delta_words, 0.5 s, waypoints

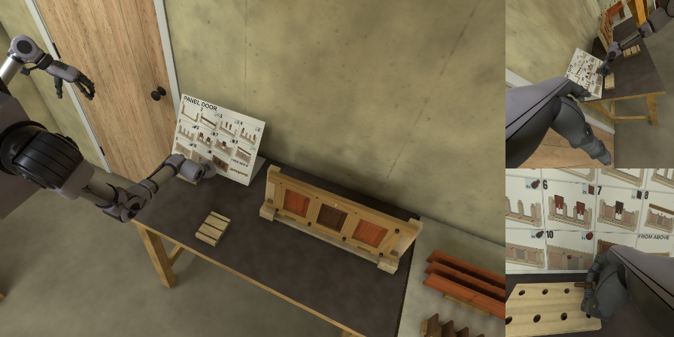R -211 1119 976, -35 88 32, 75 5 66, 2, tips 16 32 108, 22 54 110, 5 44 69, -11 40 61, -27 38 56. L -673 767 1052, -1 100 0, -100 -1 -5, 96, tips 15 12 123, 26 -105 124, 5 -106 125, -16 -106 122, -40 -102 103. Base. Camera 1141, 2 74 67, 100 -2 0

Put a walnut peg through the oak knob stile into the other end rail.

R up 17 near 1 tipaway 0 close 2t500505499i500496497m500500495r500501496l500501497 L right 0 B500500500
